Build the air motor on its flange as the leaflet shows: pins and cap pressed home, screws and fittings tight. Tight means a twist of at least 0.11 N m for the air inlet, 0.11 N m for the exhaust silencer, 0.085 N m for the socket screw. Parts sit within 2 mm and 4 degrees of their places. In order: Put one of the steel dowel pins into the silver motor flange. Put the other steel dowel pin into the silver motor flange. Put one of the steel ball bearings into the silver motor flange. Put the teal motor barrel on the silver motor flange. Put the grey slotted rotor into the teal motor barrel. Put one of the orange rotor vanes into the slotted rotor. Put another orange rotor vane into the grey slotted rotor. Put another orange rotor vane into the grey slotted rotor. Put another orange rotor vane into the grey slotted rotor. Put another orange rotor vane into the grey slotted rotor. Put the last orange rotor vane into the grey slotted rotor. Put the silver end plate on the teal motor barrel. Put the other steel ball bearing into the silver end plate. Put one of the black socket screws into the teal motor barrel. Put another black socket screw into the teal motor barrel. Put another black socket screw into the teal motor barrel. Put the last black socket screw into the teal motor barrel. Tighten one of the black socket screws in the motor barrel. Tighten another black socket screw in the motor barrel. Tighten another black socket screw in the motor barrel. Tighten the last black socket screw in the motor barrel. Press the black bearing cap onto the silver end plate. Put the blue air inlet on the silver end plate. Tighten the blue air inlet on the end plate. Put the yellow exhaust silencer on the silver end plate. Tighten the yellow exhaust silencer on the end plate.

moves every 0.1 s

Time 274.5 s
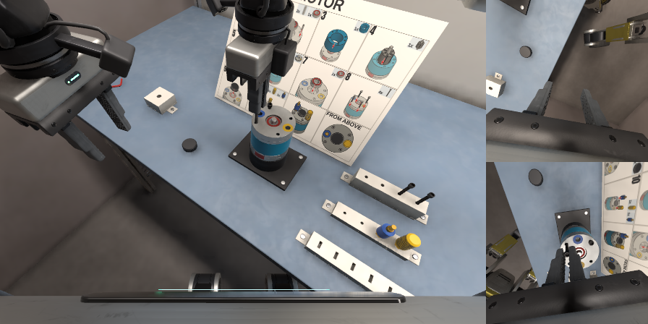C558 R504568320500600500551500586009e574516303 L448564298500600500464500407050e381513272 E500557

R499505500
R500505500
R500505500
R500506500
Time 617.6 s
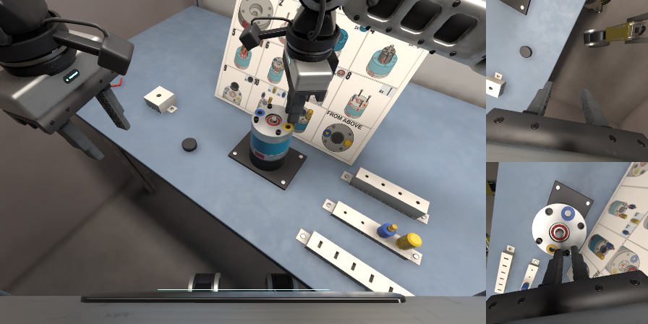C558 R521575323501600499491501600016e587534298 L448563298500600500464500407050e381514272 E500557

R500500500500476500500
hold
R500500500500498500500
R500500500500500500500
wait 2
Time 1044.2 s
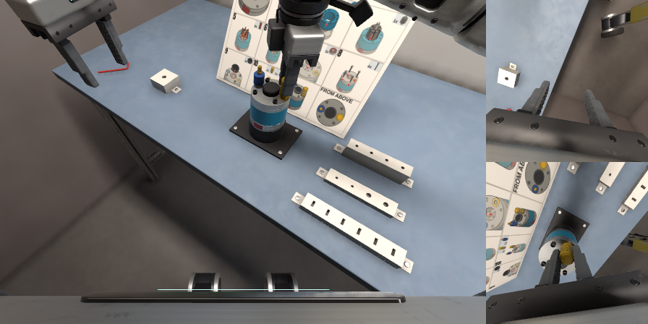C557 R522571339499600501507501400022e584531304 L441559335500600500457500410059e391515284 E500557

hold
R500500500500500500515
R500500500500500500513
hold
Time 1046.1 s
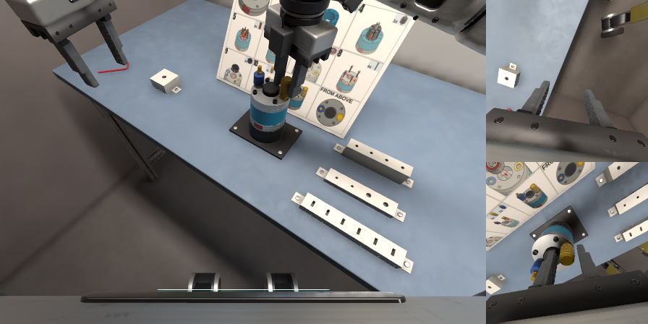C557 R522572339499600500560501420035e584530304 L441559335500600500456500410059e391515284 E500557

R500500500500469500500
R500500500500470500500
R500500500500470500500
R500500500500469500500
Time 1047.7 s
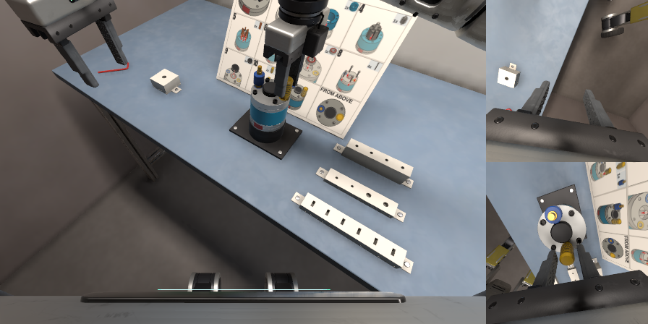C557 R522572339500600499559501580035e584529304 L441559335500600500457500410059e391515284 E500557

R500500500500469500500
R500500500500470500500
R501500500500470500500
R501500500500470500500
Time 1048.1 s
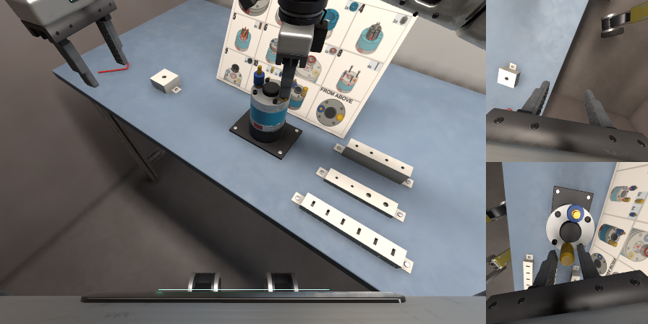C557 R522572339501600499517501599035e584529304 L441559335500600500457500410059e391515284 E500557

R500500500500474500500
R500500500500486500500
hold
R500500500
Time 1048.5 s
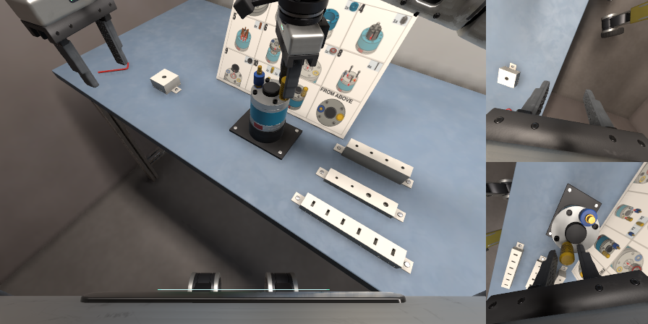C557 R522572339501600500493500600035e584529304 L441559335500600500456500410059e391515284 E500557

hold
R499500500
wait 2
R500500500500500500495
hold
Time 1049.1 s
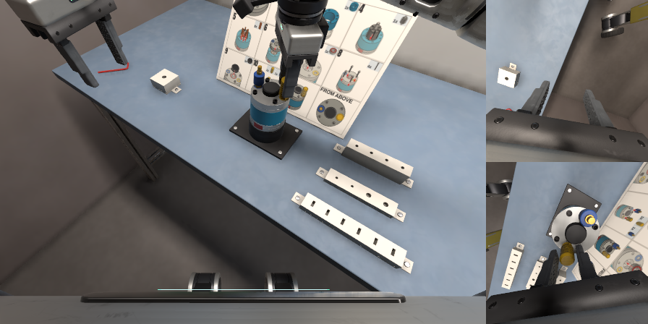C557 R522572339501600500493501600030e584529304 L441559335500600500457500410059e391515284 E500557

R500500500500500500495
hold
R500500500500500500495
hold
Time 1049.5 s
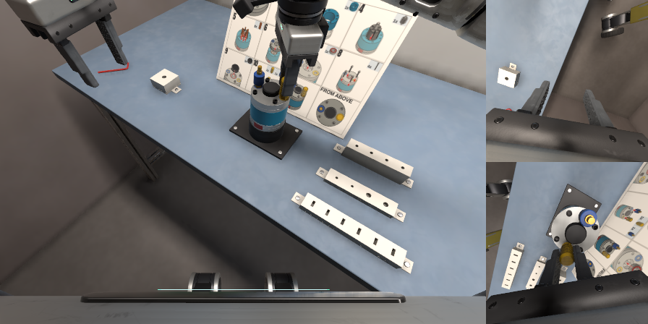C557 R522572339501600500493501600022e584529304 L441559335500600500456500410059e391515284 E500557

R500500500500500500495
hold
R500500500500500500495
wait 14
R500500500500506500500
R500500500500521500500
R500500500500534500500
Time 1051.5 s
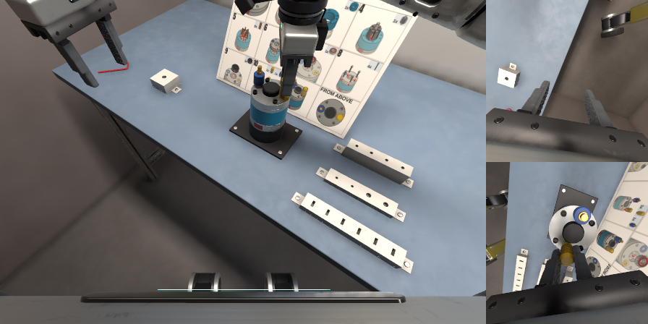C557 R522572339501600499514501599022e584529304 L441559335500600500457500410059e391515284 E500557

R500500500500539500500
R500500500500539500500
R500500500500539500500
R500500500500540500500
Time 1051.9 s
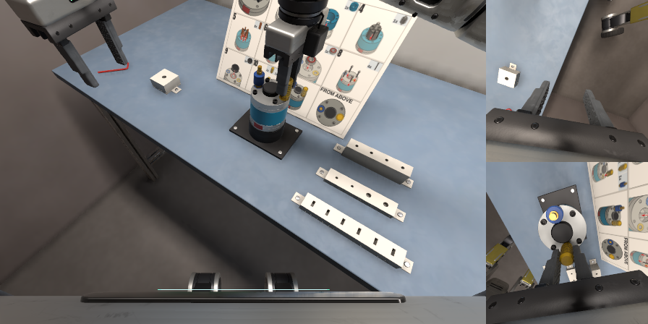C557 R522572339500600499568501574022e584529304 L441559335500600500457500410059e391515284 E500557

R500500500500540500500
R500500500500539500500
R500500500500539500500
R500500500500539500500
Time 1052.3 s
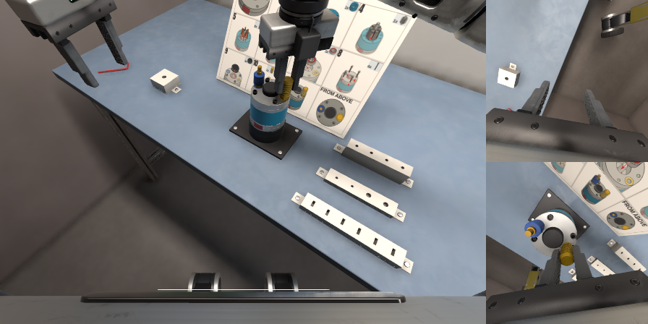C557 R522572339500600499597501523022e584530304 L441559335500600500456500410059e391515284 E500557

R500500500500539500500
R500500500500539500500
R500500500500540500500
R500500500500540500500
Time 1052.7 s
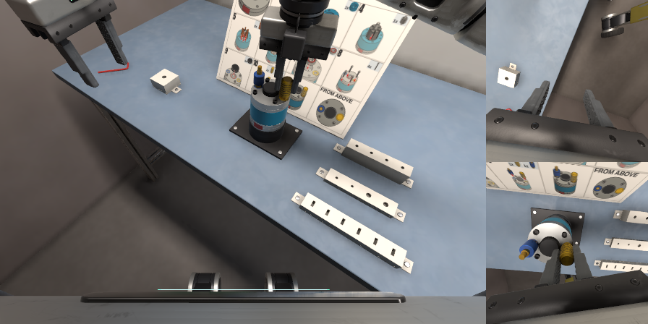C557 R522572339499600499593501464022e584530304 L441559335500600500457500410059e391515284 E500557

R500500500500539500500
R500500500500539500500
R500500500500539500500
R500500500500539500500
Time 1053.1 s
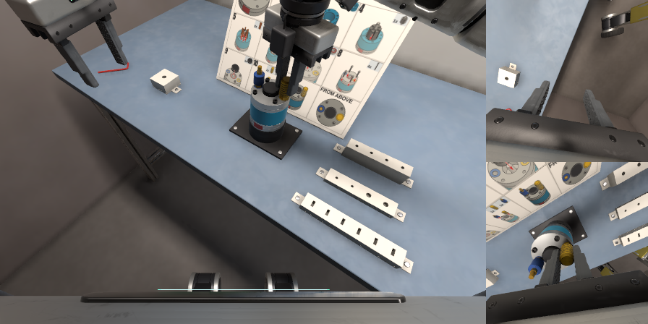C557 R522572339499600500557501418022e584531304 L441559335500600500457500410059e391515284 E500557

R500500500500539500500
R500500500500540500500
R500500500500533500500
R500500500500518500500
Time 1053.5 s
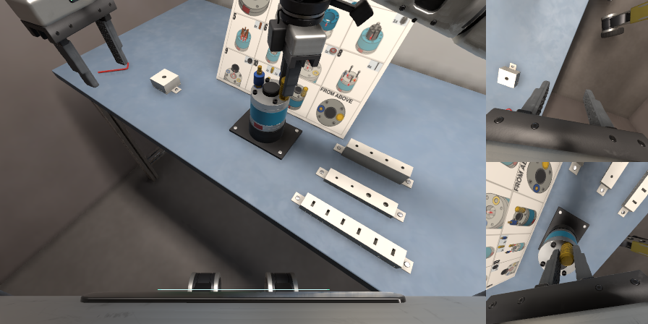C557 R522572339499600500509501400022e584531304 L441559335500600500457500410059e391515284 E500557

hold
hold
R500500500500500500514
R500500500500500500513
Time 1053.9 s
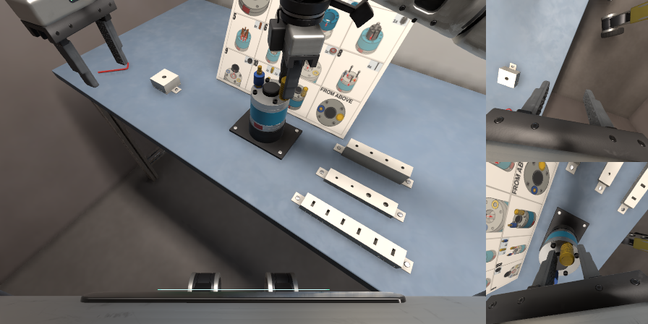C557 R522572339499600500507501400036e584532304 L441559335500600500456500410059e391515284 E500557

hold
hold
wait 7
R500500500500495500500
R500500500500483500500
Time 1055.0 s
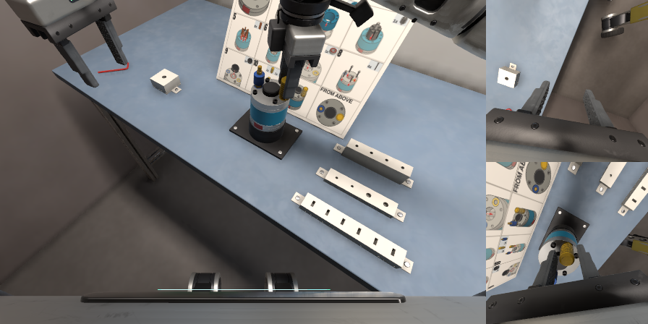C557 R522572339499600500513501401035e584532304 L441559335500600500457500410059e391515284 E500557

R500500500500474500500
R500500500500470500500
R500500500500469500500
R500500500500470500500
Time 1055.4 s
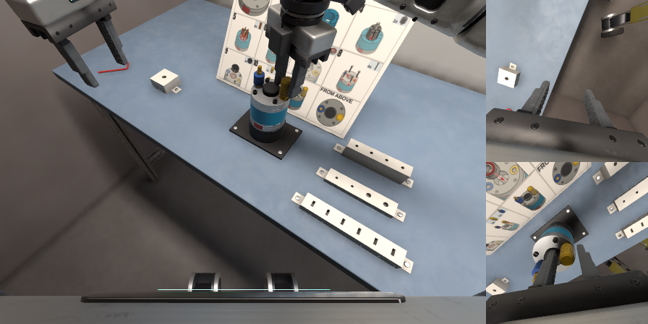C557 R522572339499600500555500417035e584531304 L441559335500600500456500410059e391515284 E500557

R499500500500470500500
R499500500500469500500
R500500500500469500500
R500500500500470500500
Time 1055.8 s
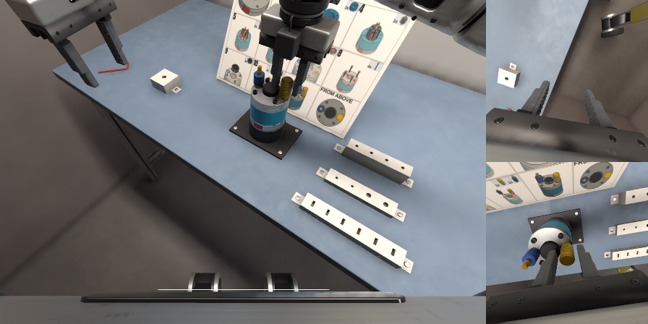C557 R522572339499600499587500451035e584531304 L441559335500600500456500410059e391515284 E500557

R500500499500470500500
R500500499500470500500
R500500500500470500500
R500500501500470500500
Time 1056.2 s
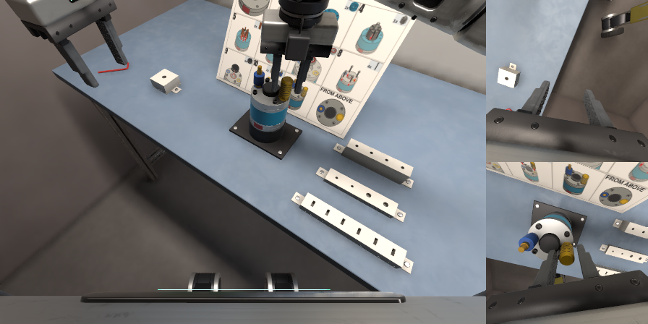C557 R522572339500600499600500494035e584530304 L441559335500600500456500410059e391515284 E500557

R500500500500469500500
R500499500500469500500
R500500500500470500500
R500500500500470500500
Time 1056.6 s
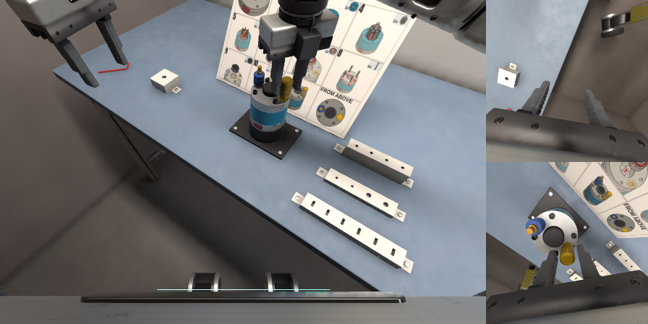C557 R522572339500600499592500540035e584530304 L441559335500600500457500410059e391515284 E500557

R500500500500469500500
R500500500500469500500
R500500501500470500500
R500500501500470500500
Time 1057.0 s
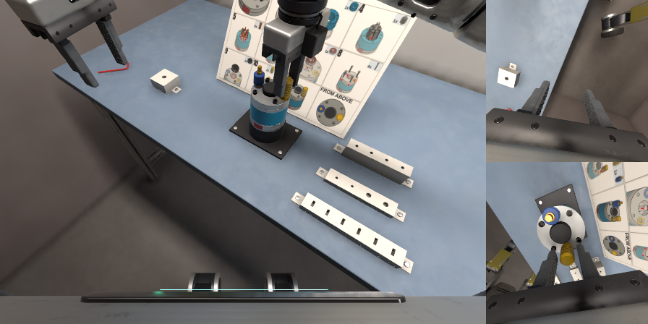C557 R522572339501600499564500577035e583529304 L441559335500600500457500410059e391515284 E500557

R501500500500470500500
R501500499500470500500
R500500500500470500500
R500500500500469500500
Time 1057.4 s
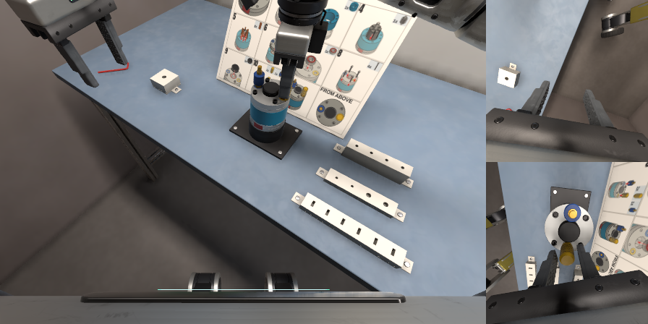C557 R522572339501600499523500597035e583529304 L441559335500600500457500410059e391515284 E500557

R500500500500469500500
R500500500500475500500
R500500501500487500500
R500500501500496500500
